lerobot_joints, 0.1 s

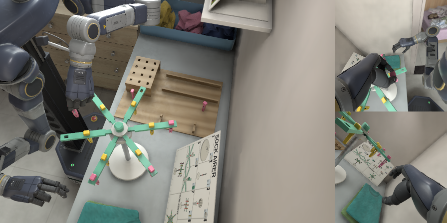R joints 105 18 -10 109 85 -108 -64, 255 -476 1053, 59 -2 -81, 80 21 57, 70, tips 15 4 125, 24 89 126, 6 89 125, -10 40 66, -21 39 60. L joints -12 99 -67 91 89 -72 49, 245 -233 1215, -32 -15 -94, -42 91 0, 3, tips 15 -33 124, 16 -58 126, 7 -44 65, -10 -42 58, -21 -41 52. Torso joints 631. Base. Camera 623 -575 1893, -10 50 -86, 97 25 3
{"right_j1.pos": 105.1, "right_j2.pos": 18.4, "right_j3.pos": -9.8, "right_j4.pos": 109.1, "right_j5.pos": 85.2, "right_j6.pos": -108.3, "right_j7.pos": -64.3, "right_grip.pos": 73, "right_thumb_x.pos": 14.9, "right_thumb_y.pos": 3.9, "right_thumb_z.pos": 124.6, "right_index_x.pos": 23.8, "right_index_y.pos": 89.2, "right_index_z.pos": 125.5, "right_middle_x.pos": 6.3, "right_middle_y.pos": 89.1, "right_middle_z.pos": 125.4, "right_ring_x.pos": -9.8, "right_ring_y.pos": 40.4, "right_ring_z.pos": 66.3, "right_little_x.pos": -20.9, "right_little_y.pos": 38.7, "right_little_z.pos": 59.9, "left_j1.pos": -11.6, "left_j2.pos": 99.1, "left_j3.pos": -67.1, "left_j4.pos": 91.5, "left_j5.pos": 88.7, "left_j6.pos": -72.3, "left_j7.pos": 48.6, "left_grip.pos": 4, "left_thumb_x.pos": 15.1, "left_thumb_y.pos": -32.9, "left_thumb_z.pos": 124.3, "left_index_x.pos": 15.7, "left_index_y.pos": -58.4, "left_index_z.pos": 125.8, "left_middle_x.pos": 6.8, "left_middle_y.pos": -44.1, "left_middle_z.pos": 64.9, "left_ring_x.pos": -9.9, "left_ring_y.pos": -41.9, "left_ring_z.pos": 57.7, "left_little_x.pos": -21.3, "left_little_y.pos": -41.2, "left_little_z.pos": 52.1, "t1.pos": 630.8, "forward.pos": 0.0, "left.pos": 0.0, "turn_left.pos": 0.0}

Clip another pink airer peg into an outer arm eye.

{"right_j1.pos": 105.1, "right_j2.pos": 17.9, "right_j3.pos": -9.9, "right_j4.pos": 108.9, "right_j5.pos": 84.9, "right_j6.pos": -108.3, "right_j7.pos": -65.0, "right_grip.pos": 74, "right_thumb_x.pos": 14.9, "right_thumb_y.pos": 3.9, "right_thumb_z.pos": 124.6, "right_index_x.pos": 23.9, "right_index_y.pos": 89.3, "right_index_z.pos": 125.5, "right_middle_x.pos": 6.3, "right_middle_y.pos": 89.2, "right_middle_z.pos": 125.5, "right_ring_x.pos": -9.8, "right_ring_y.pos": 40.5, "right_ring_z.pos": 66.3, "right_little_x.pos": -20.8, "right_little_y.pos": 38.7, "right_little_z.pos": 59.9, "left_j1.pos": -18.4, "left_j2.pos": 98.4, "left_j3.pos": -71.2, "left_j4.pos": 86.8, "left_j5.pos": 84.8, "left_j6.pos": -69.0, "left_j7.pos": 50.4, "left_grip.pos": 0, "left_thumb_x.pos": 15.3, "left_thumb_y.pos": -40.2, "left_thumb_z.pos": 122.4, "left_index_x.pos": 16.8, "left_index_y.pos": -50.5, "left_index_z.pos": 123.3, "left_middle_x.pos": 6.8, "left_middle_y.pos": -44.0, "left_middle_z.pos": 64.7, "left_ring_x.pos": -10.0, "left_ring_y.pos": -41.3, "left_ring_z.pos": 57.9, "left_little_x.pos": -21.1, "left_little_y.pos": -41.2, "left_little_z.pos": 52.1, "t1.pos": 634.2, "forward.pos": -0.1, "left.pos": 0.0, "turn_left.pos": 0.0}
